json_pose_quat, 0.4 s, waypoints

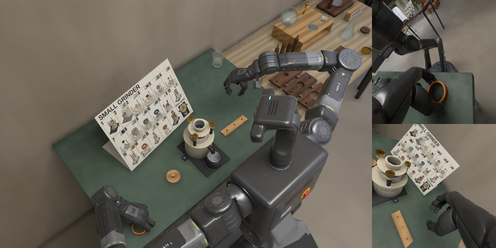R 407 -218 1002, 0 0 -100, 87 50 0, 26, tips 15 26 124, 24 67 125, 6 67 125, -10 40 66, -22 40 60. L 268 413 819, 0 0 -100, 78 63 0, 53, tips 15 -11 125, 24 -80 126, 6 -79 125, -10 -40 64, -21 -39 57. Base. Camera -160 529 2078, 44 -37 -82, -65 -76 -1
{"right": {"position": [0.407, -0.218, 1.002], "rotation": [0.001, -0.500, -0.866, -0.002], "gripper": 0.026, "thumb": [0.015, 0.026, 0.124], "index": [0.024, 0.067, 0.125], "middle": [0.006, 0.067, 0.125], "ring": [-0.010, 0.040, 0.066], "little": [-0.022, 0.040, 0.060]}, "left": {"position": [0.268, 0.413, 0.819], "rotation": [0.002, -0.432, -0.902, 0.000], "gripper": 0.053, "thumb": [0.015, -0.011, 0.125], "index": [0.024, -0.080, 0.126], "middle": [0.006, -0.079, 0.125], "ring": [-0.010, -0.040, 0.064], "little": [-0.021, -0.039, 0.057]}, "base": [0.000, 0.000, 0.000]}

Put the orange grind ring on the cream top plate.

{"right": {"little": [-0.021, 0.040, 0.059]}, "left": {"position": [0.273, 0.395, 0.842], "rotation": [0.002, -0.434, -0.901, 0.001], "gripper": 0.038, "thumb": [0.016, -0.023, 0.123], "index": [0.023, -0.074, 0.125], "middle": [0.006, -0.073, 0.124], "ring": [-0.010, -0.040, 0.059], "little": [-0.021, -0.040, 0.054]}}
